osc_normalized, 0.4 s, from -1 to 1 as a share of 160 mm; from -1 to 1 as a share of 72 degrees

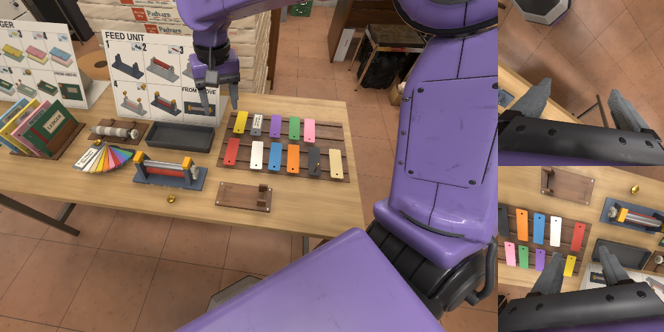R 520 -161 260, 0 0 -100, 21 98 0, 58. L 371 416 253, 0 0 -100, 0 100 0, 94. Base. Head -27 56. Camera 113 -32 617, 50 -25 -83, -45 -89 0

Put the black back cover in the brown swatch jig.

[-0.168, -0.339, -0.212, 0.002, 0.000, -0.064, -0.23, 0.000, 0.000, 0.000, 0.000, 0.000, 0.000, -1.00, 0.000, 0.000, 0.000, 0.000, 0.000]
